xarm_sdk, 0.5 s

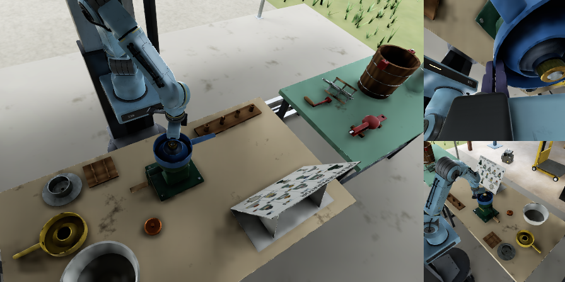R 479 50 210, 0 -1 -100, 85 -53 1, 2. Base. Camera 1032 -191 973, -48 36 -80, 50 86 9
arm.set_servo_cartesian([479.0, 50.4, 210.0, 179.5, 0.3, 58.2])
arm.set_gripper_position(28)
base.move(0.0, 0.0, 0.0)

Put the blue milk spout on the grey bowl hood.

arm.set_servo_cartesian([481.0, 47.0, 208.9, 179.5, 0.1, 58.5])
arm.set_gripper_position(0)
